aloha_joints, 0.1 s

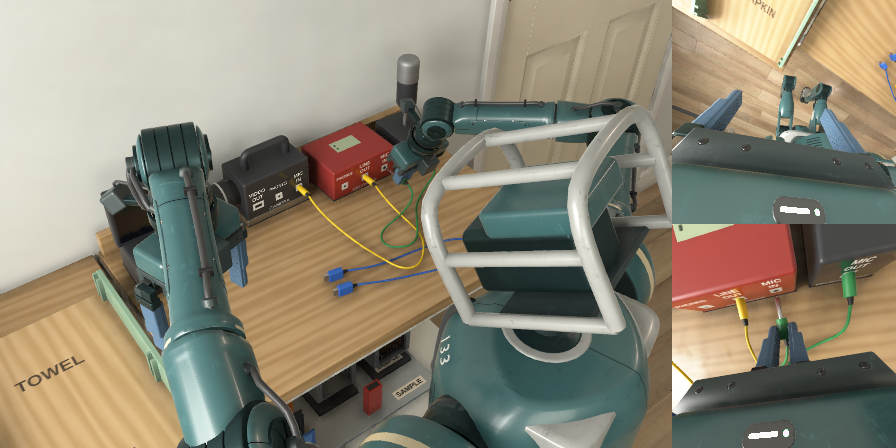R joints 119 75 -124 101 78 -64 45, 506 -454 43, 41 -13 -90, -29 -96 1, 13. L joints -11 144 46 93 146 -104 38, 347 231 360, 0 0 -100, 0 -100 0, 110. Torso joints 254. Base. Camera -124 591 988, 46 -59 -66, -80 -60 -1
[-0.198, 2.511, 0.795, 1.616, 2.545, -1.811, 0.671, 1.00, 2.073, 1.313, -2.162, 1.757, 1.356, -1.123, 0.779, 0.12, 0.254, 0.000, 0.000, 0.000]

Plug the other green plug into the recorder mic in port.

[-0.198, 2.511, 0.795, 1.616, 2.545, -1.811, 0.671, 1.00, 2.067, 1.309, -2.162, 1.751, 1.357, -1.116, 0.779, 0.00, 0.254, 0.000, 0.000, 0.000]
